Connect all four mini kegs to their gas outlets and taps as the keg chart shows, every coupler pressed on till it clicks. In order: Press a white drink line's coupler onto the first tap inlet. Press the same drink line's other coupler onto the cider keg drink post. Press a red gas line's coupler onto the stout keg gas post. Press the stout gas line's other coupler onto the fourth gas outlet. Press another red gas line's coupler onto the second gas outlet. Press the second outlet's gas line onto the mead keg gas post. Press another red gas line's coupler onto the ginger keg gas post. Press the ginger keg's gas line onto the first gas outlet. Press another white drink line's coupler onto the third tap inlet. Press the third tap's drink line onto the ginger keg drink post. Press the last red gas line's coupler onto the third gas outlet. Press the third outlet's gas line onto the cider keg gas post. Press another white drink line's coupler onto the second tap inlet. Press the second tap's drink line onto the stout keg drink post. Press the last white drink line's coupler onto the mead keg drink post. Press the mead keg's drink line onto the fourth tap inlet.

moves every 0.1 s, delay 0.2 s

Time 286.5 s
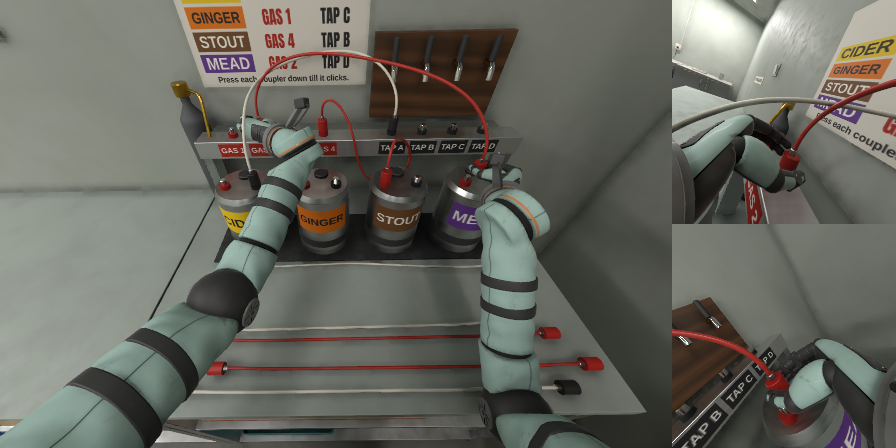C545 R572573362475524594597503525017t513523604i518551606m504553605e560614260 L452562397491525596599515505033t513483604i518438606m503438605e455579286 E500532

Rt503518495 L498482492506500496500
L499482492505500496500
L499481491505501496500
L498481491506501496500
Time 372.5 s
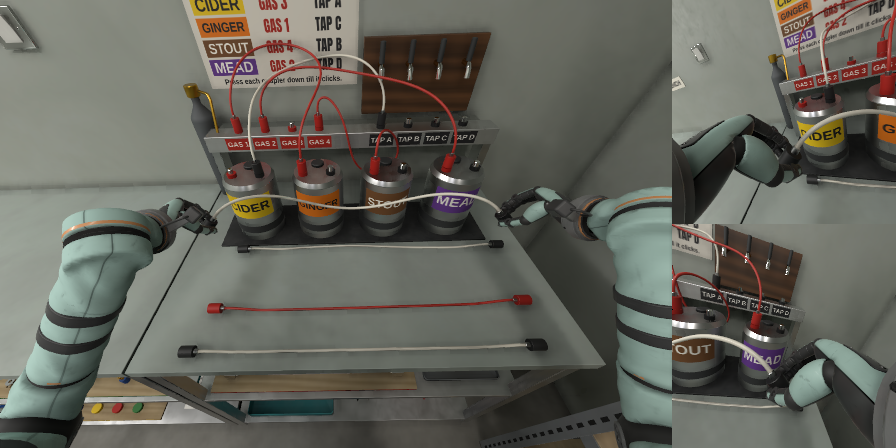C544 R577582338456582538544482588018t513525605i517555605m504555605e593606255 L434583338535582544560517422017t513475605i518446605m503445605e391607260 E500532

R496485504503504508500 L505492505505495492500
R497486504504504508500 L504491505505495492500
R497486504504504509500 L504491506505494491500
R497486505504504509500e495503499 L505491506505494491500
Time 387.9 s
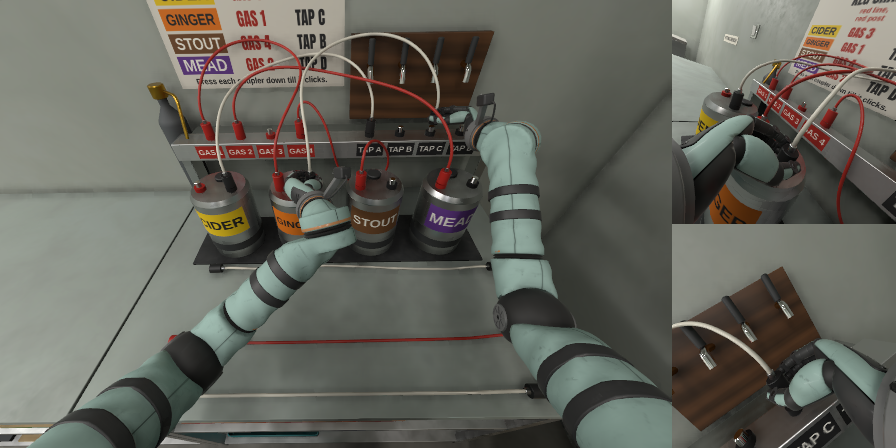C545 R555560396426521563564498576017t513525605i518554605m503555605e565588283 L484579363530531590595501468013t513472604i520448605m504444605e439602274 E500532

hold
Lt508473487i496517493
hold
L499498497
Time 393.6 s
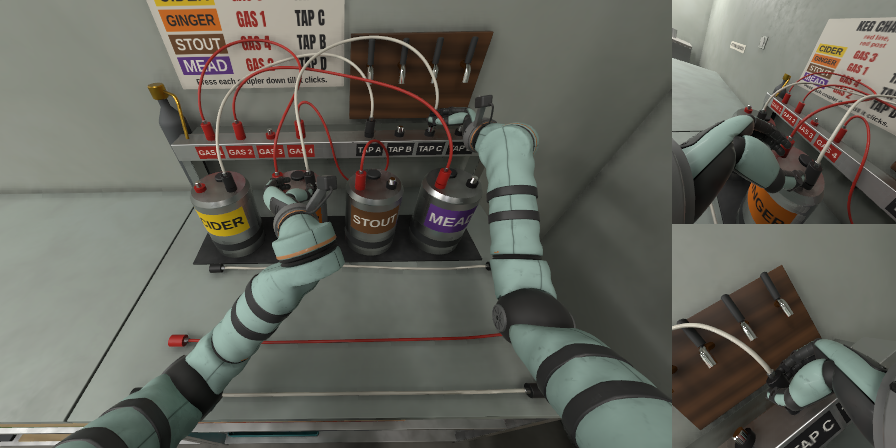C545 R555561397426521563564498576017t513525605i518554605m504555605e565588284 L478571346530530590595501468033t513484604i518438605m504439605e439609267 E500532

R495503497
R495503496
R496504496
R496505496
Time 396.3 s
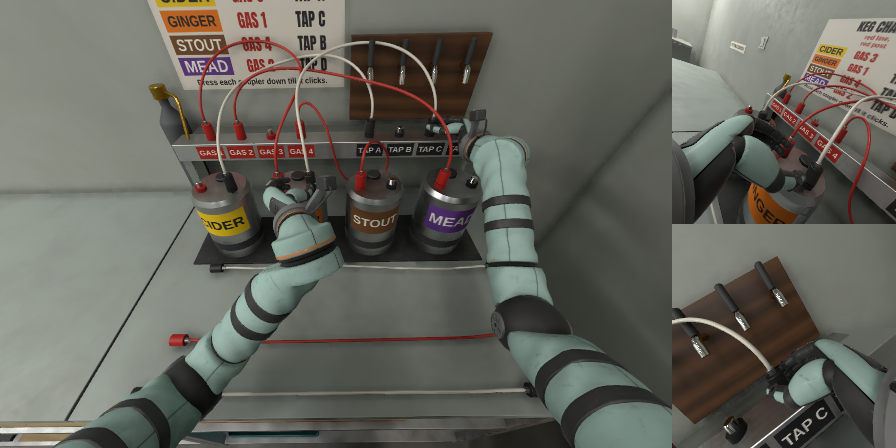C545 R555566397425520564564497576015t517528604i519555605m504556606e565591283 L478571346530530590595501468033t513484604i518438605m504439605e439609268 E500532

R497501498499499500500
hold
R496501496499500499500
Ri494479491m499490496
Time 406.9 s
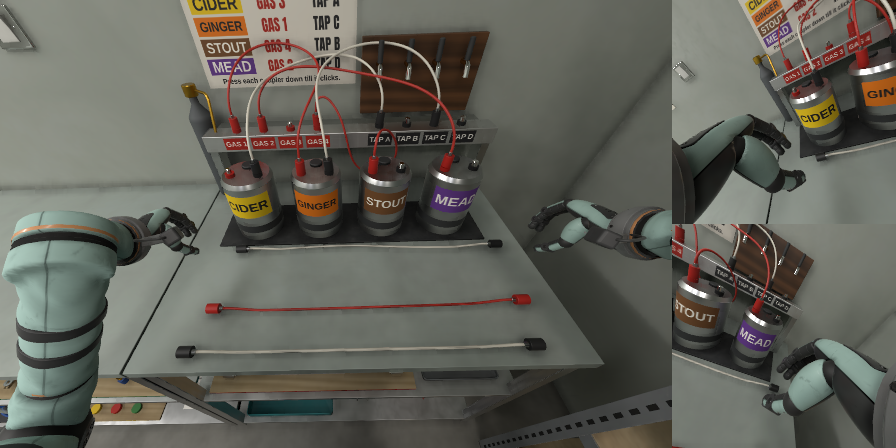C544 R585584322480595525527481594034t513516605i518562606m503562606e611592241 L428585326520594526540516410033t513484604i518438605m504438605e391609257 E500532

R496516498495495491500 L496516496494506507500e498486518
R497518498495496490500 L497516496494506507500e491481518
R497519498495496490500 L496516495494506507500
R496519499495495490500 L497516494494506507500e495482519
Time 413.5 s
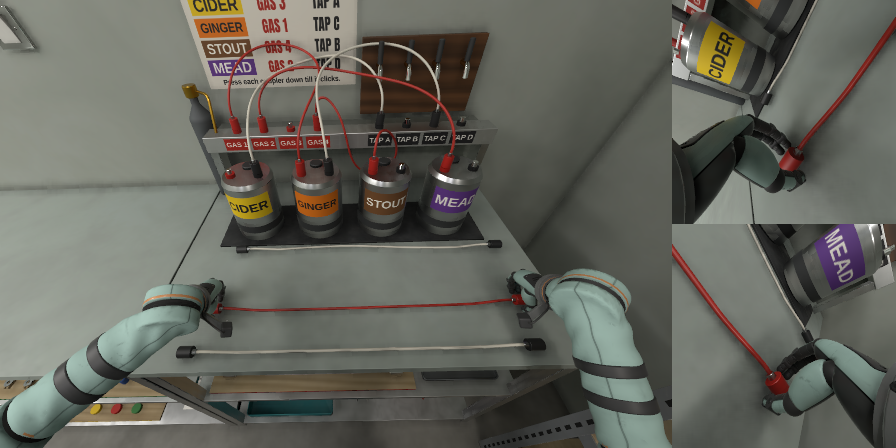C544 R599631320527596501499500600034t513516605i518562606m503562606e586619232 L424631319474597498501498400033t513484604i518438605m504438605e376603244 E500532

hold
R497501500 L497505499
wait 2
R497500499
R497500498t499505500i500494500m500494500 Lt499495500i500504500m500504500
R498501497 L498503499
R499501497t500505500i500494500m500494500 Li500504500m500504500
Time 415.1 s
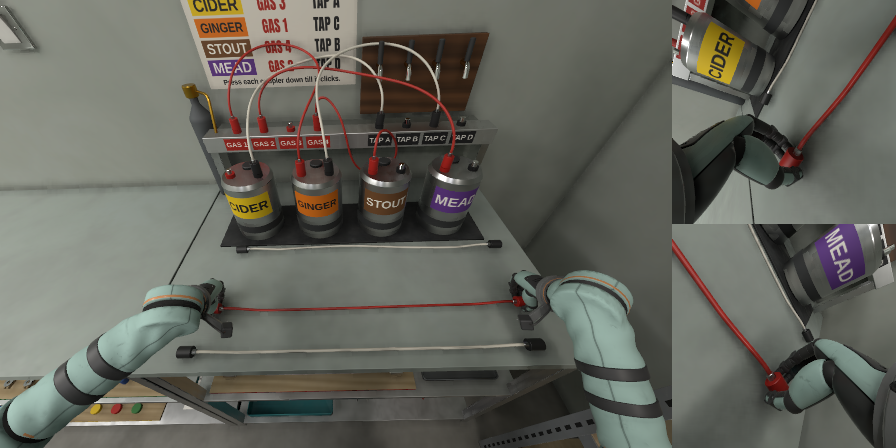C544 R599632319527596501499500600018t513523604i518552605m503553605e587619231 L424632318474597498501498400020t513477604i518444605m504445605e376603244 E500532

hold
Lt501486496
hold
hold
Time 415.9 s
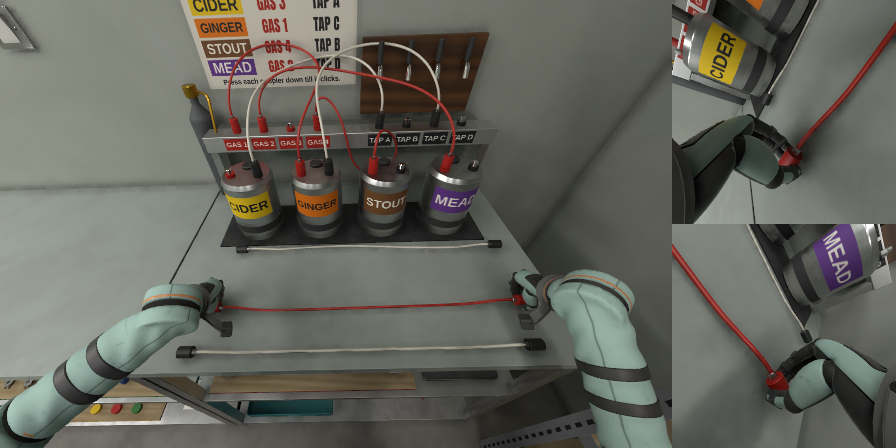C544 R598629319527596501499499600017t513523604i517553605m503553605e586619232 L425629318475597498503499400018t512475604i517445605m503445605e376604244 E500532

R483474499502503504500e501498507 L496479498502496495500
R483476500503504505500 L496480499503496494500m500504499
R484478501504504507500 L496482501503495492500
R485480503505505508500 L496484503504494491500
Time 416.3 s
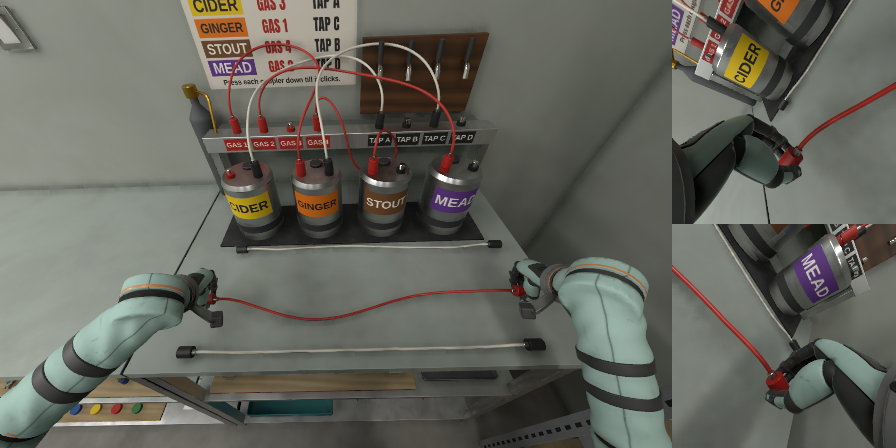C544 R592618319520598505505494600017t513523604i518552605m503553605e584619238 L425618318483599502507503400018t512475604i517445605m503445605e376603244 E500532

R486482504505506508500 L495486503504494491500
R486484503504506508500 L494488502504494490500
R487485503505506508500 L495489503504494490500
R487485503505506508500 L496489505505495491500
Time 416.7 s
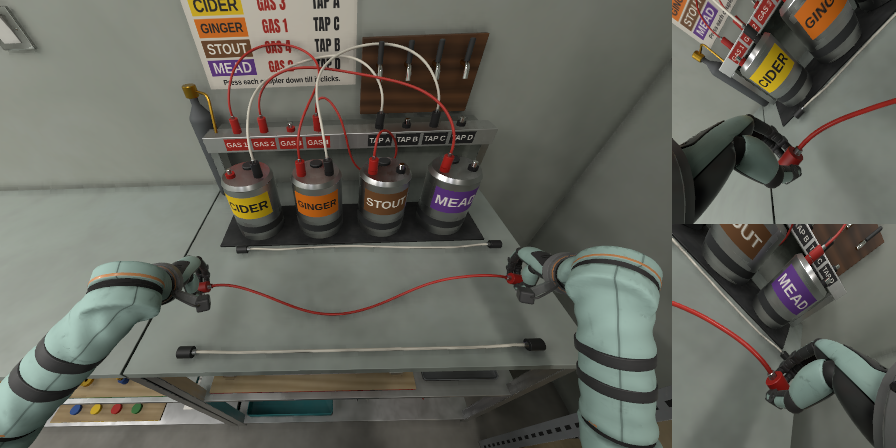C544 R586610321508599511514488598017t513523604i518552605m503553605e581619243 L425609319496600508517509402018t512475604i517445605m503444605e377604244 E500532

R487485504505505508500 L496490505505495491500
R487485505505505508500 L496490505504494491500
R488485505505506508500 L495491506504494491500
R487485506505506508500 L495492506504495491500
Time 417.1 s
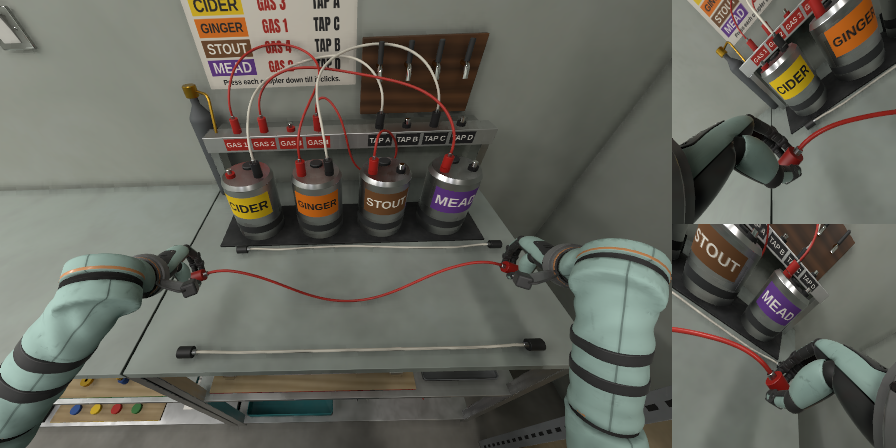C544 R581603323497598520525482595017t513523604i518552605m503553605e577620247 L425602322508598516526513404018t512475604i517445605m503445605e378605244 E500532

R486487506505506508500 L495493506504495491500
R486488505505506508500 L496492506505494490500
R487488505505506508500 L496492506505494491500
R487489505505505508500 L496492506505495491500
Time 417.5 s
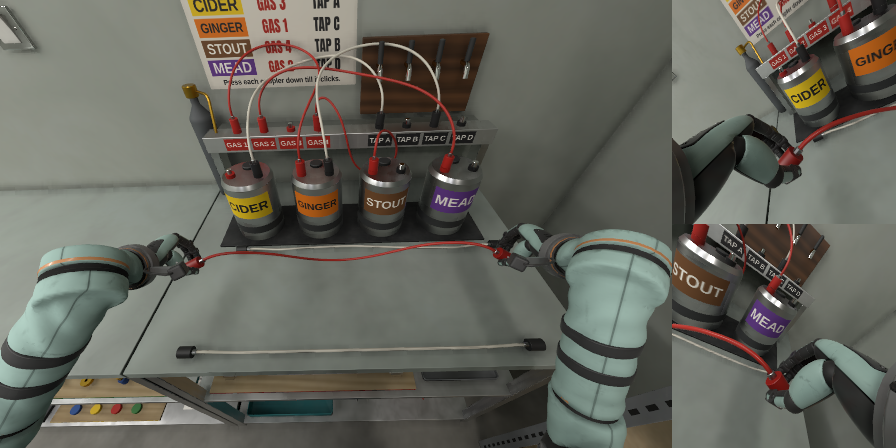C544 R576597326487595529537478590017t513523604i518552605m503553605e572619252 L424597325520595525536516408018t512475604i517445605m503445605e380606245 E500532

R486489505505505508500 L495491507505495491500
R486488505505506508500 L494491507504495491500
R487488505505506508500 L494491506504495491500
R487489505506506508500 L495491506505495491500
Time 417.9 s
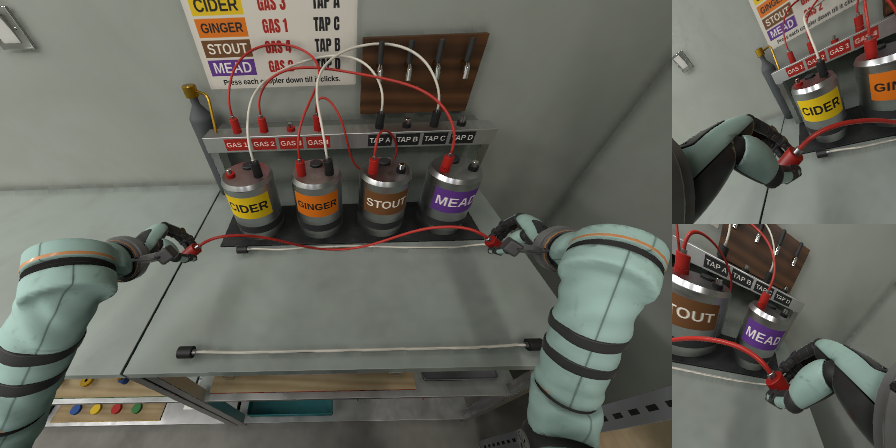C544 R571591329478590538548476585017t513523604i518552605m503553605e566619256 L424591328529589534546518413018t512475604i517445605m503445605e382608246 E500532

R485488506506506508500 L495490505505495490500
R484487506505506508500 L494491504505495491500
R484487505505506508500e505499502 L494491505505495491500
R484487505505506508500e513498499 L494491505504495491500
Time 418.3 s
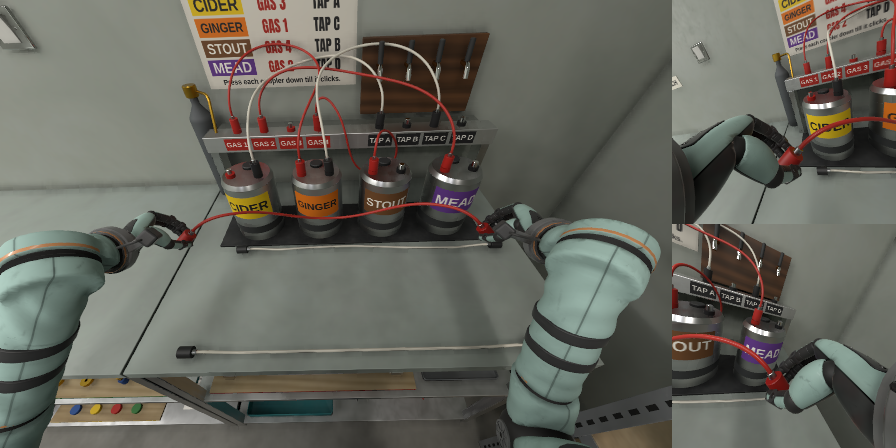C544 R566585332471583548559476577017t513523604i518552605m503553605e559619259 L423584331538582543555518418018t512475604i517445605m503445605e384609247 E500532

R483488506505505508500 L494491505504494491500
R483488507506505508500e513498498 L495492505505494491500
R483489506506506508500e518499499 L494493505505495491500
R483488506505506508500e512498500 L494491505505495491500
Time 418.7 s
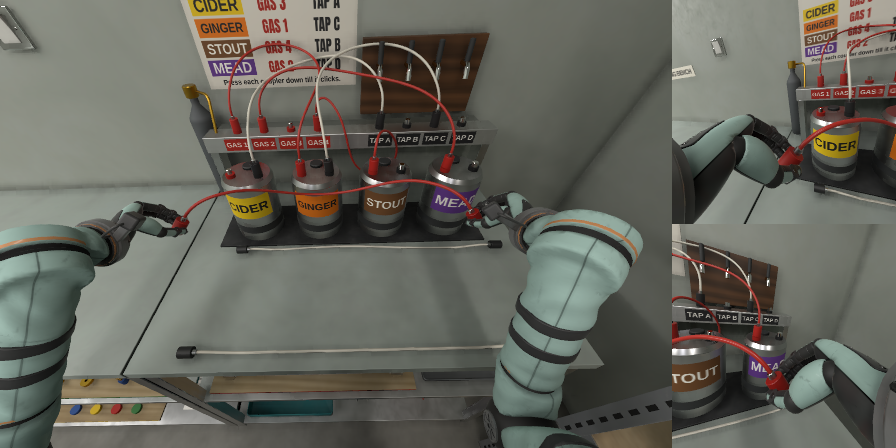C544 R559579335466574558568478570017t513523604i518552605m503553605e557618262 L421578333544573553564516425018t512475604i517445605m503445605e386610249 E500532

R482487506505506508500e511497501 L494491506505495491500
R481487506505505508500e514497501 L493491505505495491500
R482488506505505508500 L493492504504495491500
R482488505506506508500e510498501 L493492504505495491500
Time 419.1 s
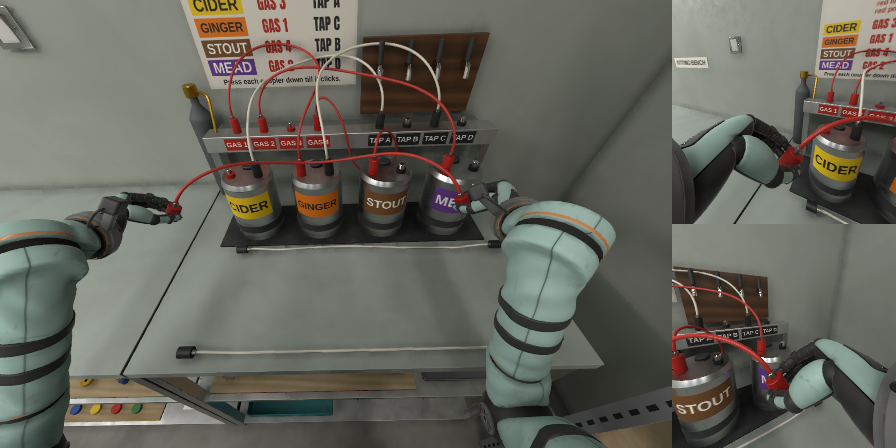C544 R552572338463564567577481561017t513523604i518552605m503553605e556615266 L420572336549562562572512431018t512475604i517445605m503445605e389611251 E500532

R480488506506506508500e517497502 L493493504505495491500
R480489508505506508500e518495503 L493493504505495491500
R481489507505506509500e516495502 L492492504505494491500
R481490506505505509500 L492491504504494491500
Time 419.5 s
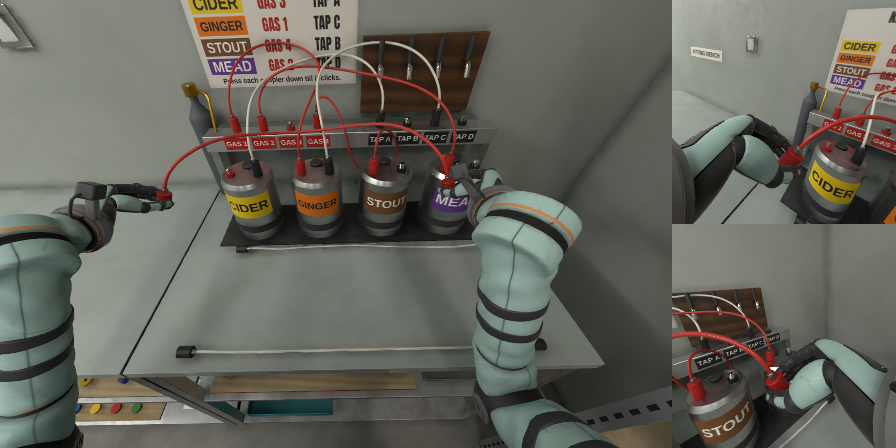C544 R545566341462553576584486552017t513523604i518552605m503553605e554612270 L418567337551550570578507438018t512475604i517445605m503445605e392612252 E500532

R480490505505505508500e509498502 L493491504504495491500t502489496i500507498
R481489506505506508500e514496505 L492493504505495492500
R483489506505505507500e516494505 L492494504505495492500
R484491505504504506500e517495504 L494496504504496493500
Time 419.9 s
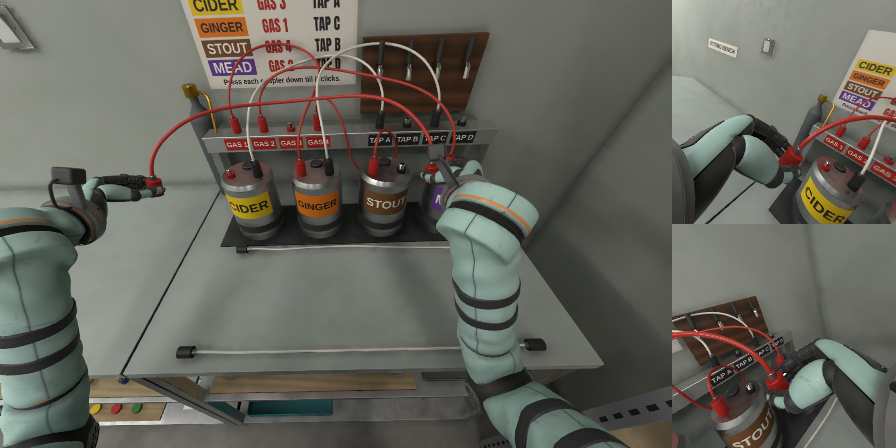C544 R537560344463542583590494543017t513523604i518552605m503553605e551609274 L415561339550537578584501445018t513475604i518445605m503445605e395612255 E500532

R489494503503503505500 L495499503502498495500
R494497502502502503500 L496501501501498497500
R496499501 L497502501
hold
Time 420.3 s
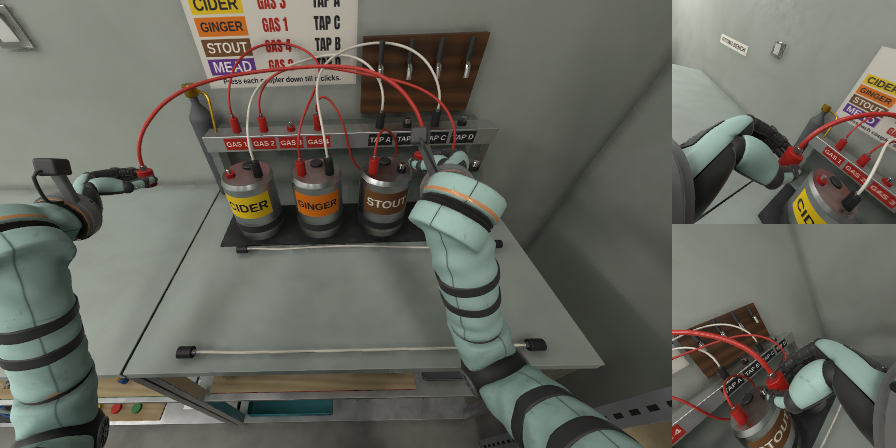C544 R533556346465535587592498538017t513523604i518552605m503553605e549606277 L414558340549530582586496450018t513475604i518445605m503445605e397613257 E500532

L498503501
hold
hold
hold
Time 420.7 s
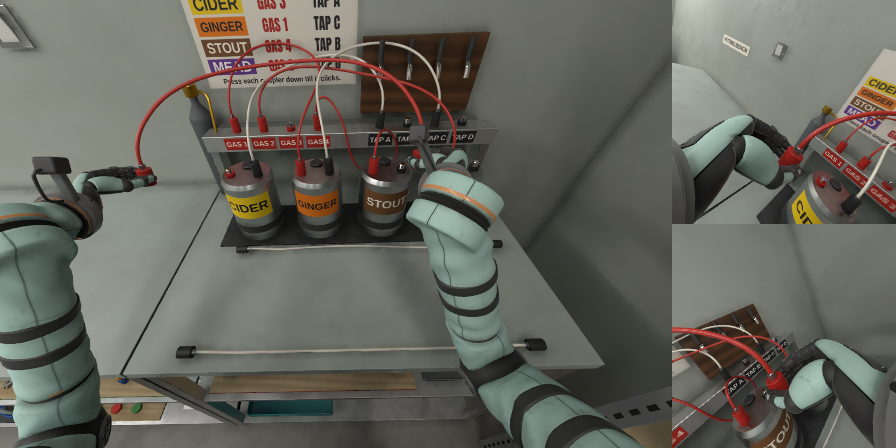C544 R533556346465535587592498538017t513523604i518552605m503553605e549606277 L414558340549530582586496450018t513475604i518445605m503445605e397612257 E500532

R498502501
R498503501
hold
hold
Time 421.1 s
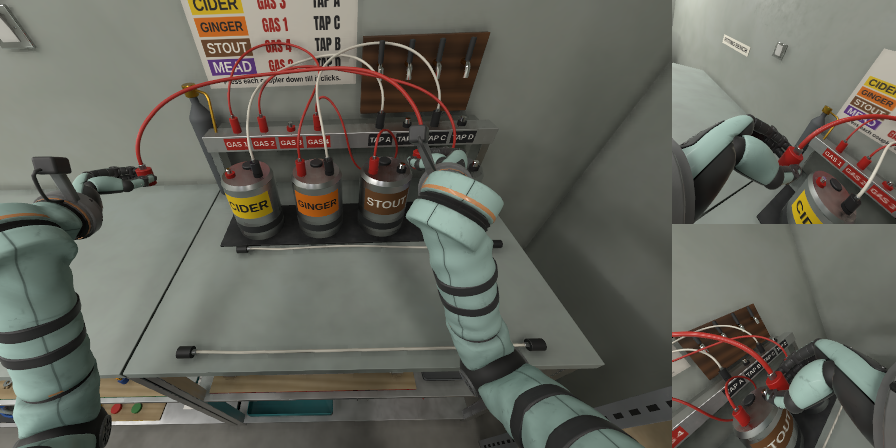C544 R533556346465535587592498538017t513523604i518552605m503553605e549606277 L414558340549530582586496450018t513475604i518445605m503445605e397612257 E500532

hold
hold
hold
B501504500
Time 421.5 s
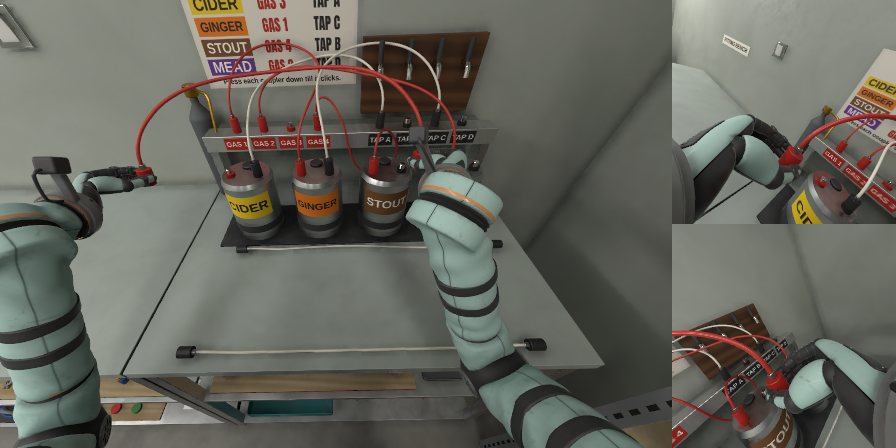C544 R533556346465535587592498538017t513523604i518552605m503553605e549606277 L414558340549530582586496450018t513475604i518445605m503445605e397612257 E500532

B503514500
B507527500
B510538500
B512547500
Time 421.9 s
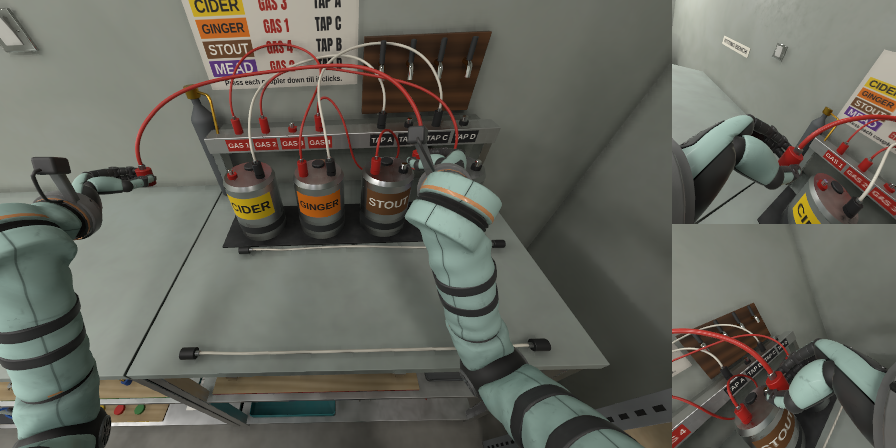C544 R532556347464534587592499538017t513523604i518552605m503553605e546606278 L413557341549530582587497450018t513475604i518445605m503445605e394613257 E500532

B514554500
B515558500
L502500498500501500500 B514559500
R504498494 L504497494 B514557500
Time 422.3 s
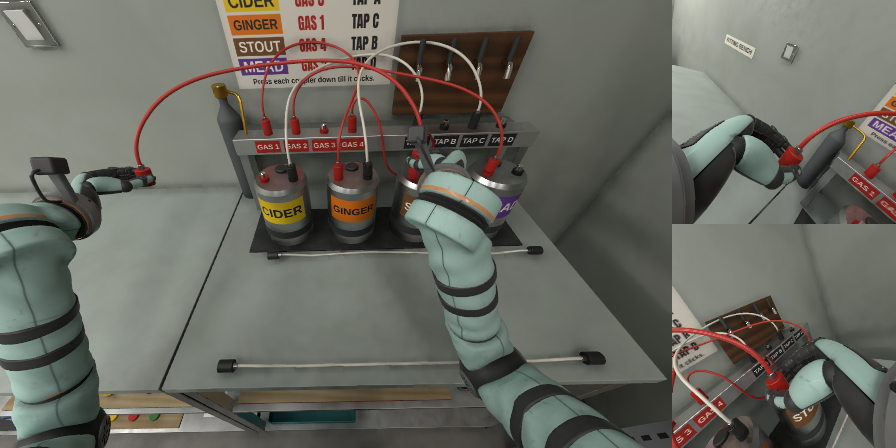C545 R534556345465535587592498538017t513523604i518552605m503553605e551606274 L414559339549530582587496450018t513475604i518445605m503445605e400612254 E500532

Rt501513496m500496498 B513552500
L507493490 B511544499
B510535500
Lt501489498m500505498 B507523500
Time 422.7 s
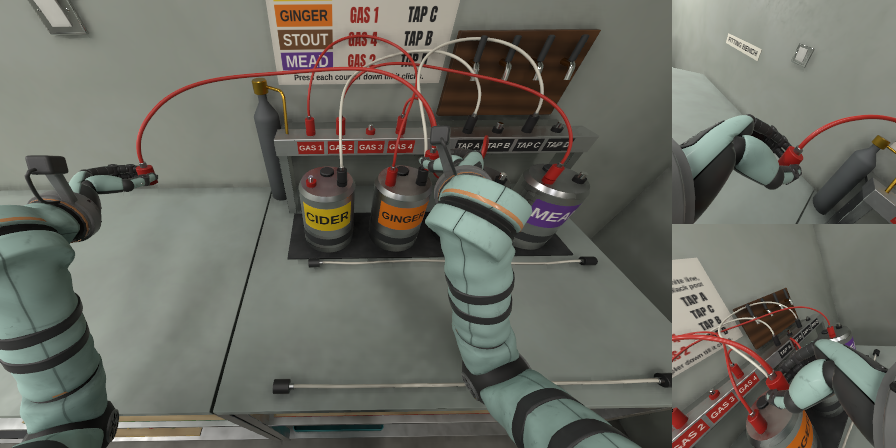C545 R539555342465535587592498538017t513523604i518552605m503553605e557606270 L420558335549530581586496449018t513475604i518445605m503445605e406611253 E500532

B504510501
hold
hold
R498499496500500500500
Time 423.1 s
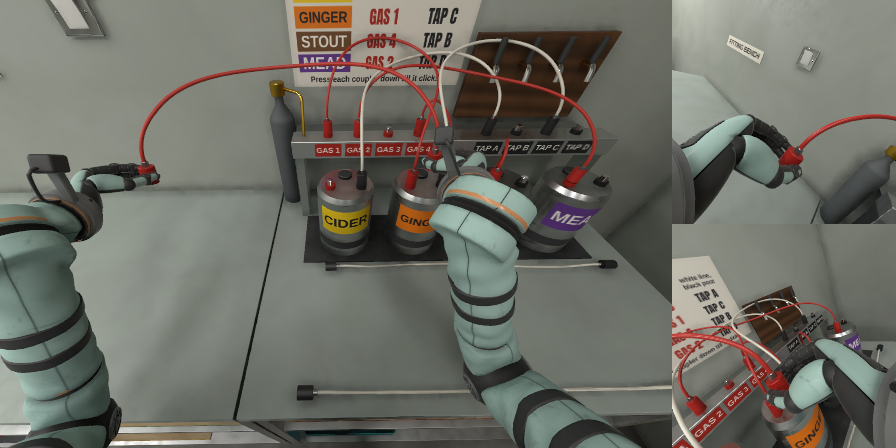C545 R539555342465535587592499538017t513523604i518552605m503553605e557606270 L420558335549530581586496449018t513476604i518445605m503445604e406611254 E500532

hold
hold
hold
hold
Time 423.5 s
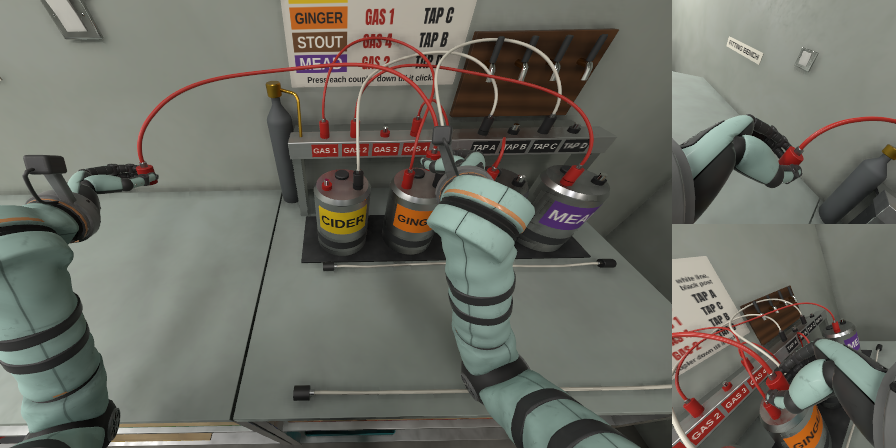C545 R538555342465535587592499538017t513523604i518552605m503553605e554606271 L419557335549530582586496449018t513476604i518445605m503445604e404611254 E500532

hold
hold
R500499497 L499500497500500500500
R499499497500500500500
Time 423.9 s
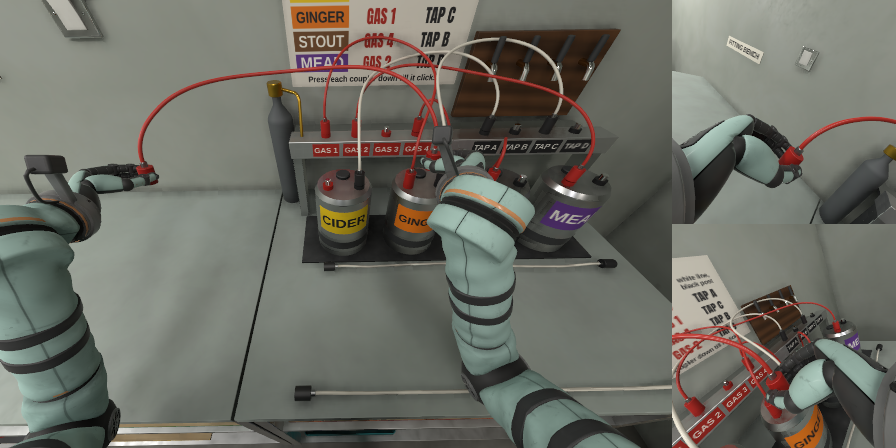C545 R538555342465535587592499538017t513523604i518552605m503553605e555606270 L419557335549530582586496449018t513476604i518445605m503445604e404611254 E500532

R494500499501500500500 L501500498501501499500
R489499500502501500500 L504499499502502499500
R485498500502502500500m501497499 L508498499504502499500
R480497501503502500500 L512497499505503498500
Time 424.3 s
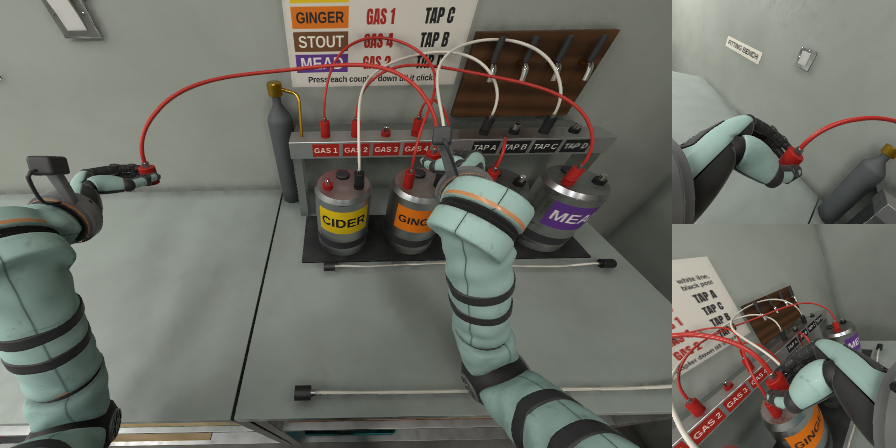C545 R537555342465534588593499537017t513523604i518552605m503553605e554606271 L421557335550529581585497448018t513476604i518445605m503445604e405611254 E500532

R477497503505502500500e509496505 L515498500506505497500
R476496504505502500500 L517499501507505497500
R479497505505502500500 L518500502506505498500
R481498506505502501500 L519500503505505498500
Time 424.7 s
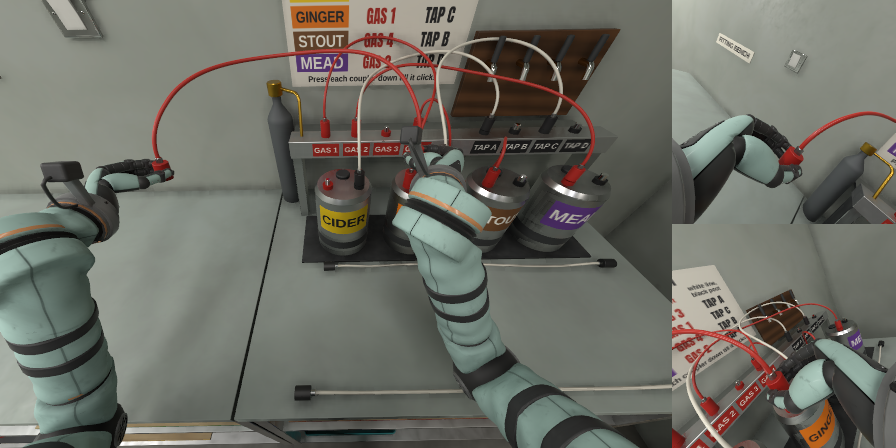C545 R529553344468528591594497534017t513523604i518552605m504554605e550604272 L428555336556521580582500443018t513476604i518445605m503445604e407613253 E500532

R484499509505502501500e513493506 L520502504504504498500e514499508
R488500512504502500500 L520502504503503499500
R492501513502501500500 L520503504503503499500
R493501514 L521503505502504499500
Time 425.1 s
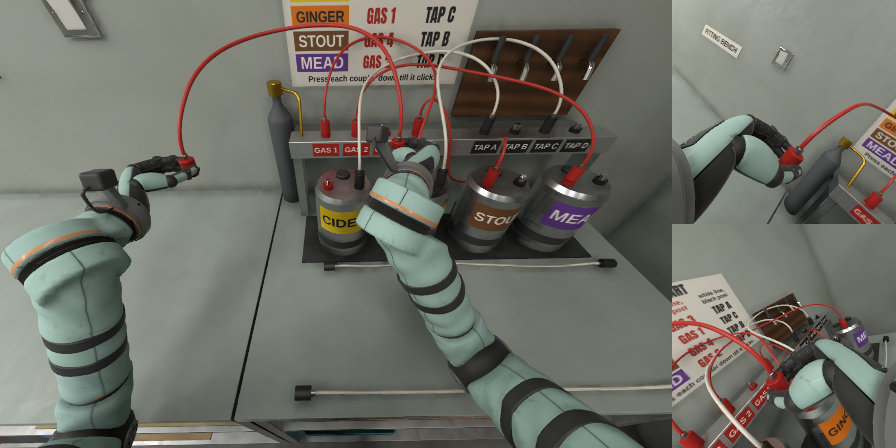C545 R523553349472522593595496530017t513523604i518552605m504554605e549602274 L439556339561515578579502438018t513476604i518445605m503445604e411615253 E500532

R494500516 L522504506502504499500
R495500518500500500500e515488511 L522505506502503499500
R495500518 L521504506502503499500
R495500519 L521503506501503499500e514495514
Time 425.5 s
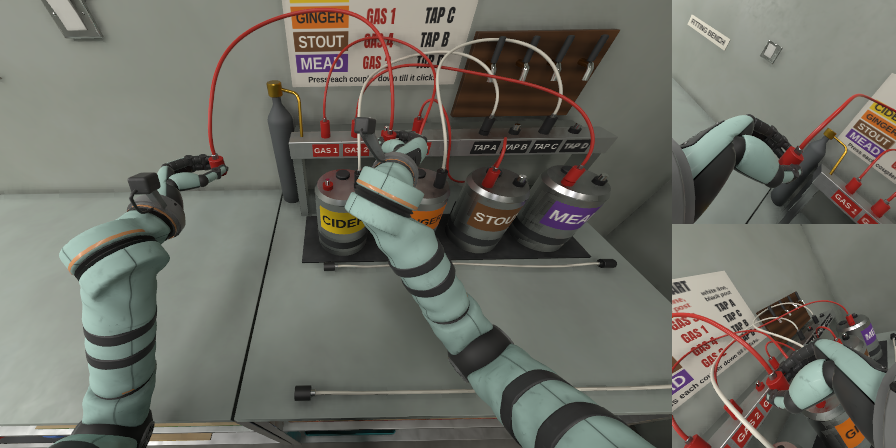C545 R521553357472521594596497529017t513523604i518552605m504554605e549598277 L449558342565512575576504435018t513476604i518445605m503445604e416616254 E500532

R497500519500499501500 L521503505500502499500
R498501518 L520504505499501499500
R498502519499500500500 L521505505499501498500t500488496m500503499
R498501519 L521506505498500498500e517493515
